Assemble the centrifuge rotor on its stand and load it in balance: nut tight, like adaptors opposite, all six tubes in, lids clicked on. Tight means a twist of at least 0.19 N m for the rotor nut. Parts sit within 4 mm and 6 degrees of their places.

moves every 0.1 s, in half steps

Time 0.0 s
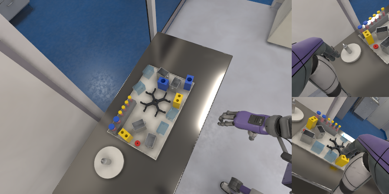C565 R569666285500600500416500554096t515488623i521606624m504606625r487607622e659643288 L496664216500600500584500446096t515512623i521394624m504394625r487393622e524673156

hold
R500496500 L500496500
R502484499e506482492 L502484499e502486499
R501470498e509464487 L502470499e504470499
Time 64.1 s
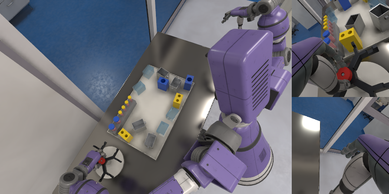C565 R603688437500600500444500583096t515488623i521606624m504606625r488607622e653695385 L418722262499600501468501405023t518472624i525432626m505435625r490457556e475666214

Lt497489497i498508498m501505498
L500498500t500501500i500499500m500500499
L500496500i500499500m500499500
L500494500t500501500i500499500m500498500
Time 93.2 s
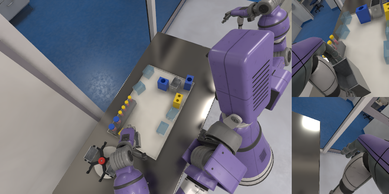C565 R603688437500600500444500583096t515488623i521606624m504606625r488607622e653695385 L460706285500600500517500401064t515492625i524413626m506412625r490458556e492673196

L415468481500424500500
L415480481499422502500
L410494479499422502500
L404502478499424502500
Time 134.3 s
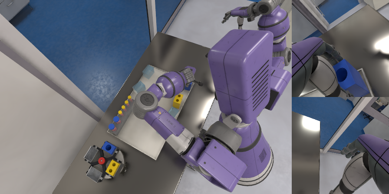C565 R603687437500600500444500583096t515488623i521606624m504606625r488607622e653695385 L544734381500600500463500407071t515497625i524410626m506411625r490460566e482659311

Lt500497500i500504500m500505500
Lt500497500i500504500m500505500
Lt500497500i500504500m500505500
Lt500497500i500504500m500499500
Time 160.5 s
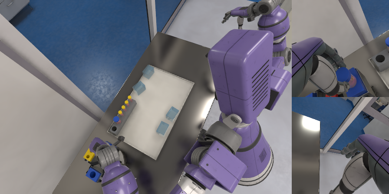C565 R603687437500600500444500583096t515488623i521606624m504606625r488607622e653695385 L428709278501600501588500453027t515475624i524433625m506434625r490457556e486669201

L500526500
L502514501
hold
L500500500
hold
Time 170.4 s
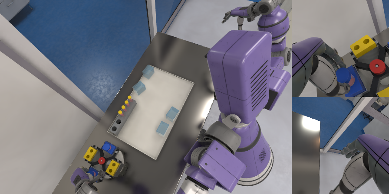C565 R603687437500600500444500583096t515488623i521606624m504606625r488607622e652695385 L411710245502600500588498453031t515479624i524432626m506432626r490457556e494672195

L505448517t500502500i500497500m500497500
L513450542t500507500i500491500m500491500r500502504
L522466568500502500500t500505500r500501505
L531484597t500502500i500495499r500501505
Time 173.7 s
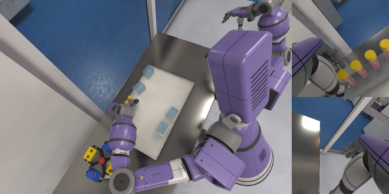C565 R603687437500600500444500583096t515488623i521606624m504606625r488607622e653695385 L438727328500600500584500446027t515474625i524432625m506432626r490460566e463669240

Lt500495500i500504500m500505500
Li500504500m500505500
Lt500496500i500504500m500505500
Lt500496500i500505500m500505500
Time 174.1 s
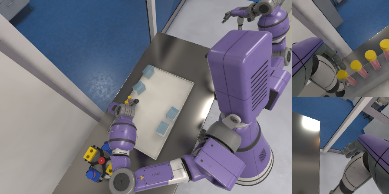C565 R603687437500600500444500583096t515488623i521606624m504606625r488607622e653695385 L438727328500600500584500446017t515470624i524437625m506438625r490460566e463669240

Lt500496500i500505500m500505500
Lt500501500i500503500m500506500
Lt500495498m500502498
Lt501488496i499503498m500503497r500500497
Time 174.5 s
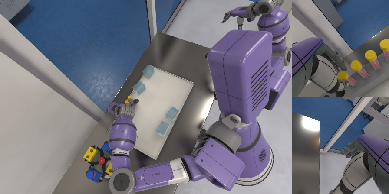C565 R603687437500600500444500583096t515488623i521606624m504606625r488607622e653695385 L438727328500600500584500446015t515470624i524439626m506440625r490460566e463669240

Lm500502498
Lr500500497
Lt500491498i499505499m500505499r500500497
Lm500505498
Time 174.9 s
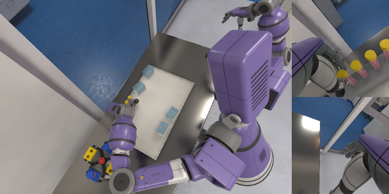C565 R603687437500600500444500583096t515488623i521606624m504606625r488607622e653695385 L438727328500600500584500446013t516468624i524438625m506439625r490460562e463669240

Lt500491498r500500497
Lt500490497r500499497
L500484500t500489497i499505498
L502458499r500499498
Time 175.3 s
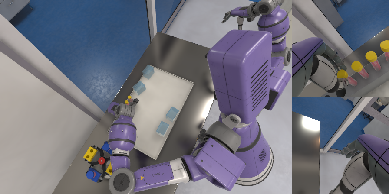C565 R603687437500600500444500583096t515488623i521606624m504606625r488607622e653695385 L438725328500600500584500446013t515468624i524439625m506440625r490459558e463668239

L499428498i499506498m500505498r500499498e503466495
L497406497
L489402484t501488496m500506497r500499499
L476418461499500498500r500499499
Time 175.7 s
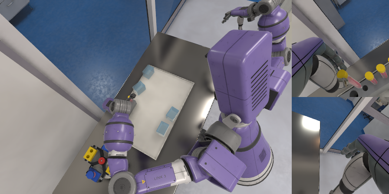C565 R603688437500600500444500583096t515488623i521606624m504606625r488607622e653695385 L437706326500600500584500446013t516468624i524439625m506440625r490458556e464662238

L460434435499498498500t501487496
L448446415500496500500i499507498
L442452404500496500500
L439458399500496500500
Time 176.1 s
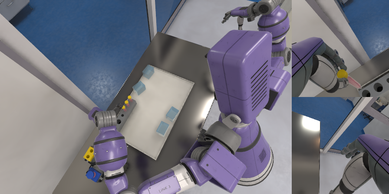C565 R603687437500600500444500583096t515488623i521606624m504606625r488607622e653695385 L427696310500600500585500448013t516467624i524439625m507440625r490457556e468661226

L439460399500496500500
L438460397498494501500
L441468401498494501500
L443480400
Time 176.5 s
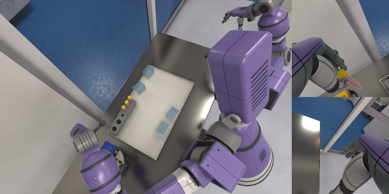C565 R603687437500600500444500583096t515488623i521606624m504606625r488607622e653695385 L412687286500600500587500451013t516467624i524439625m507440625r490457556e473662216

L449492411500496500500
L461504430
L477508459
L491504484
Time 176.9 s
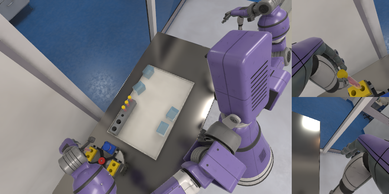C565 R603687437500600500444500583096t515488623i521606624m504606625r488607622e653695385 L405687273500600500588500452013t516467624i524439625m507440625r490457556e476664212

L498500499499498502500
hold
hold
hold
L502506499502500499500
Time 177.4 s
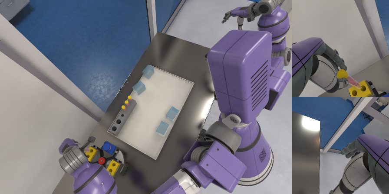C565 R603687437500600500444500583096t515488623i521606624m504606625r488607622e653695385 L405687273499600500588500453013t516467624i524439625m507440625r490457556e476664212

L504514499504500501500
L503524497
L502534499
L501552502
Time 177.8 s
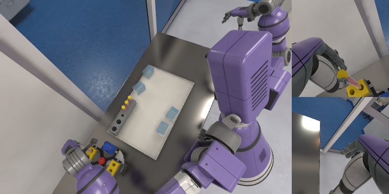C565 R603687437500600500444500583096t515488623i521606624m504606625r488607622e653695385 L406692273499600502588502453013t516467624i524439625m507440625r490457556e478665210

L499564502
L498568501
L500564500
L500548500
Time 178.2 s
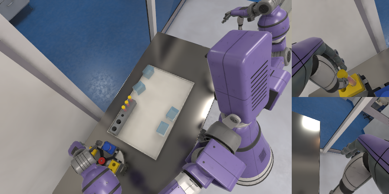C565 R603687437500600500444500583096t515488623i521606624m504606625r488607622e653695385 L405706273499600502588501453013t516467624i524439625m507440625r490457556e479668208

L500530500
L500514500
hold
hold
Lt501490498i499505499m500504499
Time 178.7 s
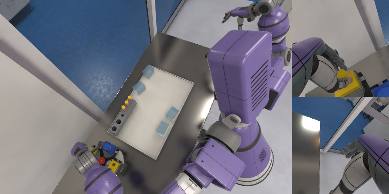C565 R603687437500600500444500583096t515488623i521606624m504606625r488607622e653695385 L405710273499600502588502453013t516467624i524439625m507440625r490457556e479668207

Lt500497499i500502499m500501499
L500498500t500501500i500499500m500499500
L501492502t500501500i500499500
L504472507t500502500i500498500m500498500
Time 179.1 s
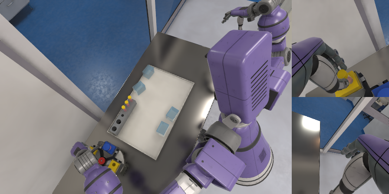C565 R603687437500600500444500583096t515488623i521606624m504606625r488607622e653695385 L406709274499600502588502453016t516469624i525437625m507438625r490457556e479668207

L512454519t500502500i500498500m500498500
L526460545500502500500t500506500i500494500m500493500r500501502
L540480572500504500500t500509500i499491500m500489500r500501505
L554502590t500507500m500491500r500503506
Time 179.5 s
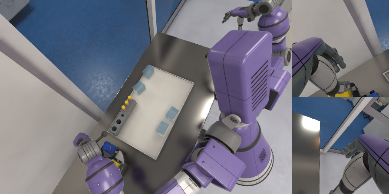C565 R603687437500600500444500583096t515488623i521606624m504606625r488607622e653695385 L412702285499600502588502452032t515477624i524430625m507429625r490458559e477667210

L562516603499504498500m500496500r500502506
L567522612499506498500r500501505
L565522612498506499500e462490563
L565522612r500500502
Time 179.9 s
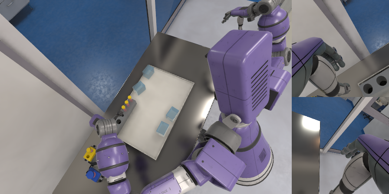C565 R603687437500600501444500583096t515488623i521606624m504606625r488607622e653695385 L426706308500600500586501449036t515479624i524427625m507427625r490460565e470667221

L568522615500504500500
L567528614499506498500r500500501
L563526606e471500592
L549536581500502500500
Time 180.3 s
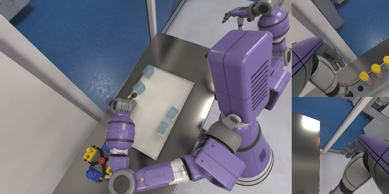C565 R603688437500600500444500583096t515488623i521606624m504606625r488607622e653695385 L439712329500600500584500446036t515479624i524427625m507427625r490460566e463666240

L532538551
L517526522
hold
L500500500500502500500
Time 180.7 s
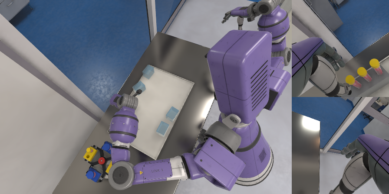C565 R603687437500600501444500583096t515488623i521606624m504606625r488607622e653695385 L443717336500600500584500446036t515479624i524427625m507427625r490460566e462668246

hold
hold
L496522501
L496544501
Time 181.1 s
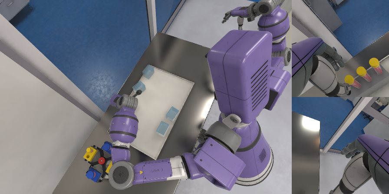C565 R603687437500600500444500583096t515488623i521606624m504606625r488607622e653695385 L443720336500600500584500446036t515479624i524427625m507427625r490460566e462669246

L498552501
L500542500
L500526500
hold
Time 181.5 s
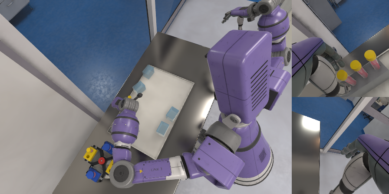C565 R603687437500600500444500583096t515488623i521606624m504606625r488607622e653695385 L443727336500600500584500446036t515479624i524427625m507427625r490460566e462673247

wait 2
Lt500495500i500505500m500505500
hold
Li500505500m500505500
Lt500496500i500505500m500505500
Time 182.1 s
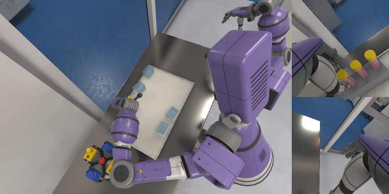C565 R603687437500600500444500583096t515488623i521606624m504606625r488607622e653695385 L443727336500600500584500446027t515474624i524432625m507432625r490460566e462673247

Li500505500m500505500
Lt499496500i500505500m500505500
Lt499496500i500505500m500505500
Lt500496500i500505500m500505500
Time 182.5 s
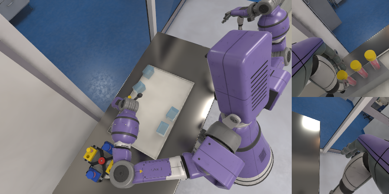C565 R603687437500600500444500583096t515488623i521606624m504606625r488607622e653695385 L443727336500600500584500446017t515470624i524438625m507438625r490460566e462673247

Lt500501500i500505500m500502500
Lt500497499i500501499
Lt501490497i499503498m499503498r500500498
Lt501485496i499504498m499505498r500500497
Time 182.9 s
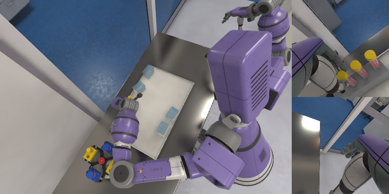C565 R603687437500600500444500583096t515488623i521606624m504606625r488607622e653695385 L443727336500600500584500446015t515470624i524440625m506440625r490460566e462673247

Lt501489497i499504499m500504498r500500497
Lr500500497
Li499505499m500505498r500500497
Lr500500497
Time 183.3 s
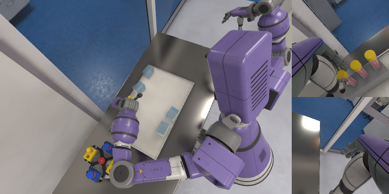C565 R603687437500600500444500583096t515488623i521606624m504606625r488607622e653695385 L443727336500600500584500446013t515468624i524440625m506440625r490460561e462673247

Li499506498r500499497
L500482500t500490497r500499497
L498452501e499474498
L497418497t500489497r500499498e501460496
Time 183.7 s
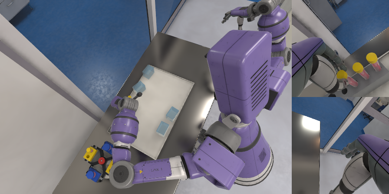C565 R603687437500600500444500583096t515488623i521606624m504606625r488607622e653695385 L442723336500600500584500445013t515469624i524440625m506440625r490459558e461671247

L500396492e502456493
L500396473m500506498r500499499
L496410443500498500500t501488496i499506498r500499499
L493426412t501487496m500506497
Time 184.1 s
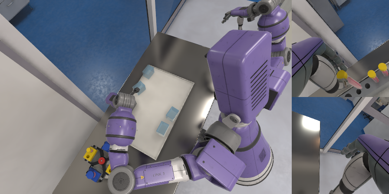C565 R603688437500600500444500583096t515488623i521606624m504606625r488607622e653695385 L442702330500600500584500446013t515468624i524440625m506440625r490458556e463663241

L492434390499496498500
L494438381
L493440379500496500500
L492444381
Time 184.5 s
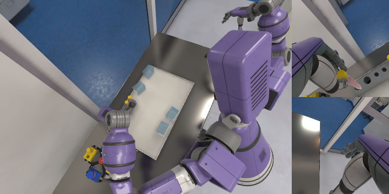C565 R603687437500600500444500583096t515488623i521606624m504606625r488607622e653695385 L440688305500600501585501448013t515468624i524440625m507440625r490457556e471662220

L492444381498496499500
L491450378498496499500
L493464377499496498500
L493492377500496500500
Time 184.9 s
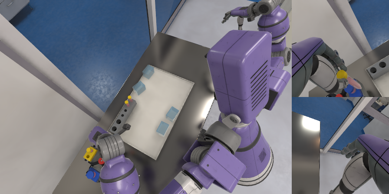C565 R603688437500600500444500583096t515488623i521606624m504606625r488607622e653695385 L439678280500600501587500450013t515468624i524440625m507440625r490457556e482665204

L491526384498496501500
L491548407e564534448
L494550431e553530461
L496534459e535520477
